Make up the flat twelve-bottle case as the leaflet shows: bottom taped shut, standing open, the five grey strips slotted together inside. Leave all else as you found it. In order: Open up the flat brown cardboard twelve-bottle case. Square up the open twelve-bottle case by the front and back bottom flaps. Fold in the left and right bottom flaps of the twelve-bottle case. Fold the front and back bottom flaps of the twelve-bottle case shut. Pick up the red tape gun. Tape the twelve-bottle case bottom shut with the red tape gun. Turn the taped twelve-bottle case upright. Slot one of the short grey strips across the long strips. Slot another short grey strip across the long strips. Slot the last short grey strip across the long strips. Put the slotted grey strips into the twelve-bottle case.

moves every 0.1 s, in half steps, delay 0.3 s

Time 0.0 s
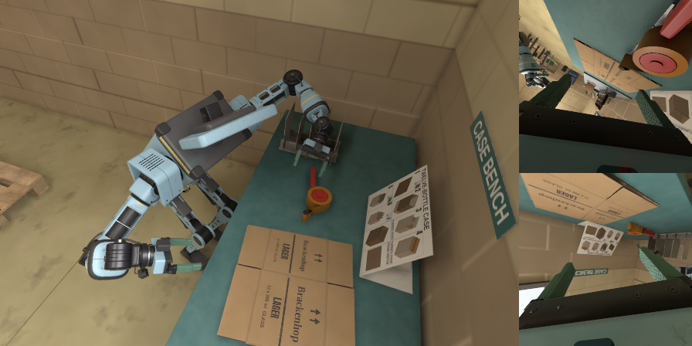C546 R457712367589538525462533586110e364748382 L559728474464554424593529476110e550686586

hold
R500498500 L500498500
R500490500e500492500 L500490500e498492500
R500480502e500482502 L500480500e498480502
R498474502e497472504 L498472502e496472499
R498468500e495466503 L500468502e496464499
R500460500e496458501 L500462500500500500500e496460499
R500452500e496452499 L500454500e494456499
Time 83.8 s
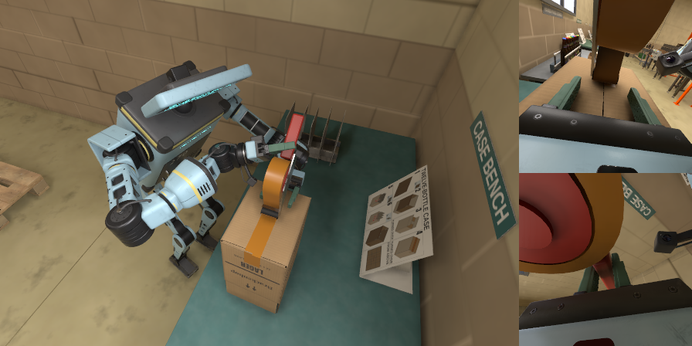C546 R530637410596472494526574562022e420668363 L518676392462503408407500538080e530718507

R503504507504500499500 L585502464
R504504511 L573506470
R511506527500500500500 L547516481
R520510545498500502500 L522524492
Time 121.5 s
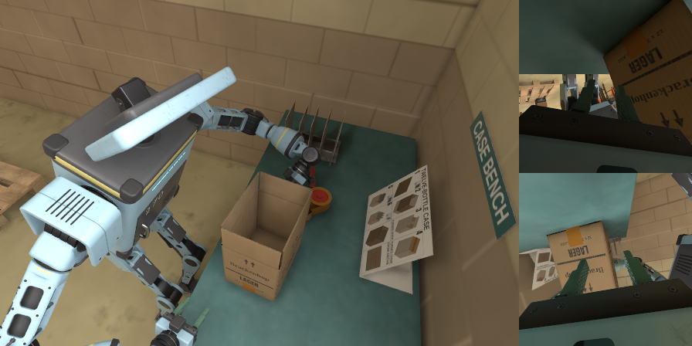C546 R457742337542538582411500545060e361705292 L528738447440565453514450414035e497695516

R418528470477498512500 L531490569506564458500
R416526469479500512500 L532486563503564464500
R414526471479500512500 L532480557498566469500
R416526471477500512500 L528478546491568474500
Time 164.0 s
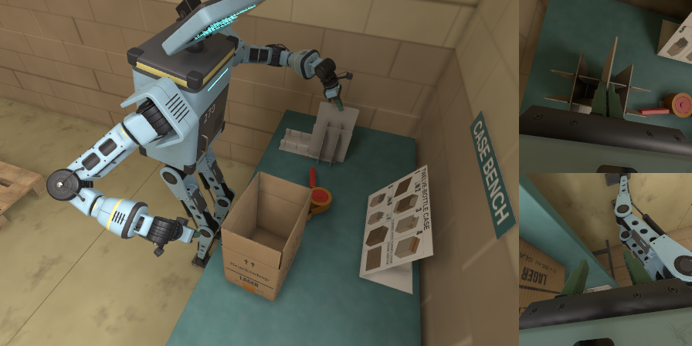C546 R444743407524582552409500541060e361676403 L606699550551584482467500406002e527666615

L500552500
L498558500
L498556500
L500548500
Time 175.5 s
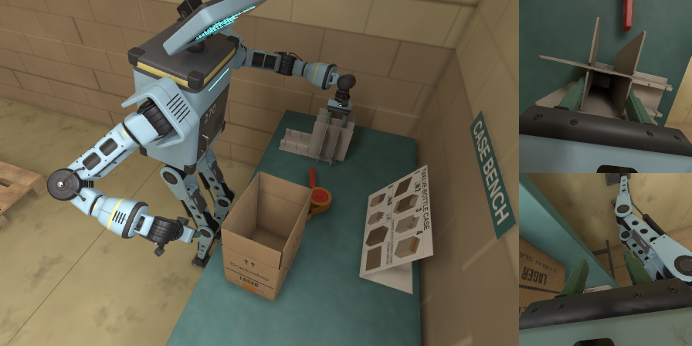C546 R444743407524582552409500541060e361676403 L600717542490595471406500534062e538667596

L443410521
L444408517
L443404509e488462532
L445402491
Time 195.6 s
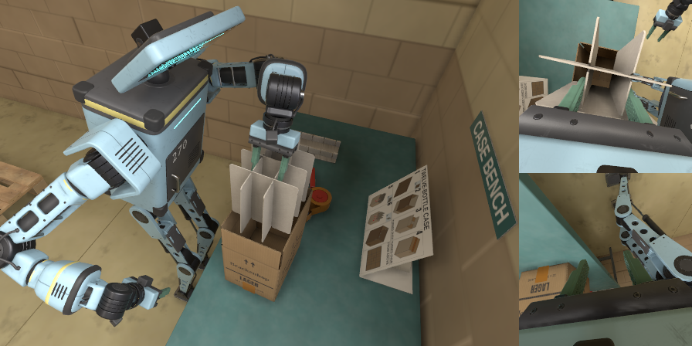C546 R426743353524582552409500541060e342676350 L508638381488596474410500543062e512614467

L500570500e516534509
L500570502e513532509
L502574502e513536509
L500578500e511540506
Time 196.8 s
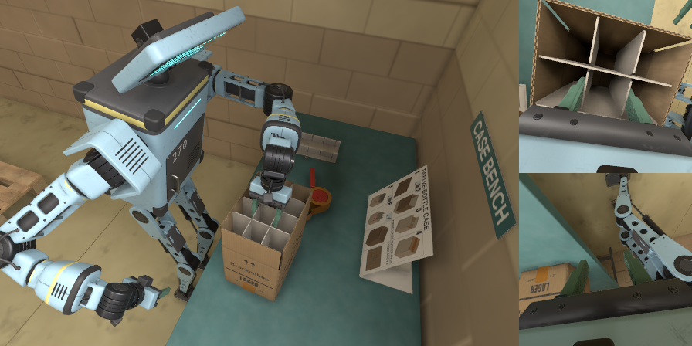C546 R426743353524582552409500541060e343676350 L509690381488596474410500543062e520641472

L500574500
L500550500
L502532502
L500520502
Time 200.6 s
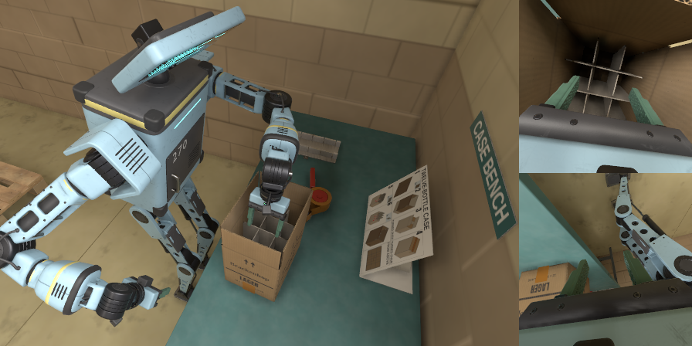C546 R426743353524582552409500541060e343676350 L509696381488596475410500543085e520647471

L499406536
L500428571
L501452598
L502470613500500500500e533486602
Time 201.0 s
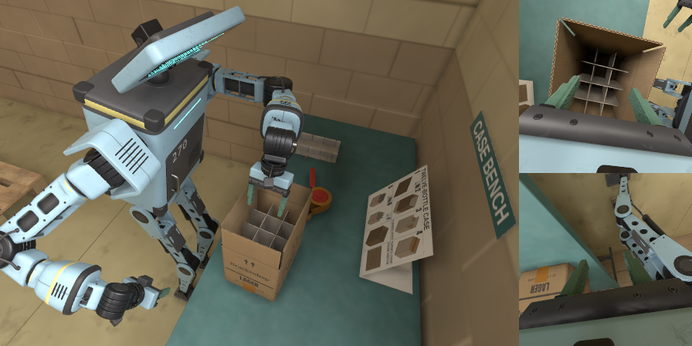C546 R425743353524582552409500541060e342676350 L508671383488596475410500543085e520633471

L501480618e527490609
L498482616
L500488594
L501490567
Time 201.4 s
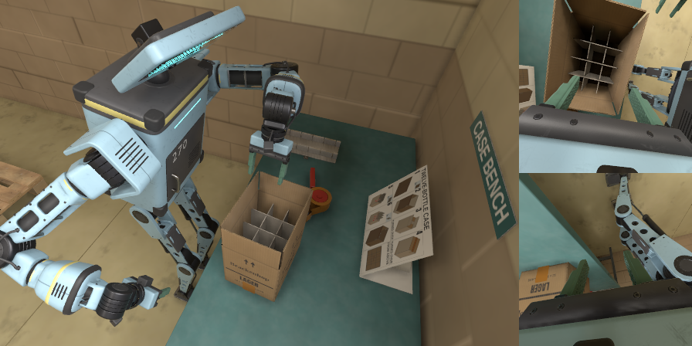C546 R426743353524582552409500541060e342676350 L509661405489596475410501543085e526628489

L499496536
L498500512
L500502502
hold
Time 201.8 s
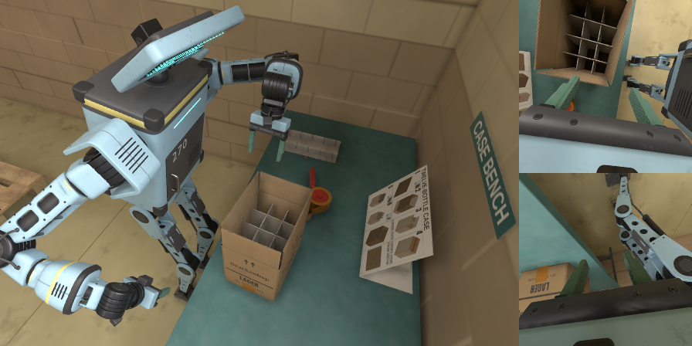C546 R426743353524582552409500541060e342676350 L508658423489596475410501543085e529628508

hold
hold
hold
hold
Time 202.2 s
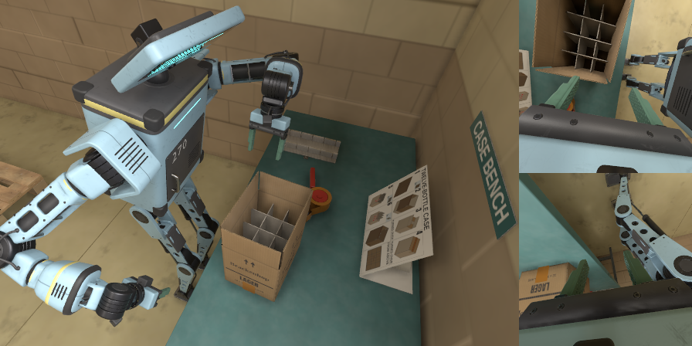C546 R426743353524582552409500541060e342676350 L508658424488596475410500543085e529628510

hold
hold
hold
hold
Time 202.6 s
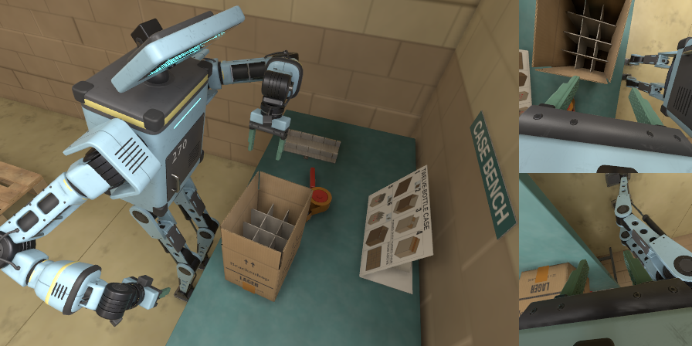C546 R426743353524582552409500541060e343676350 L508658424488596475410500543085e529628510

hold
hold
hold
hold
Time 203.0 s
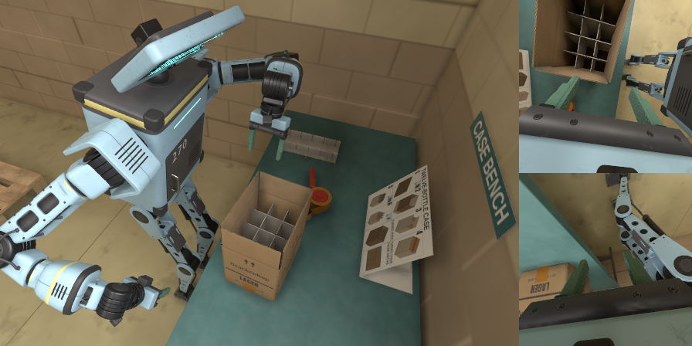C546 R426743353524582552409500541060e343676350 L508658424488596475410500543085e529628510

done
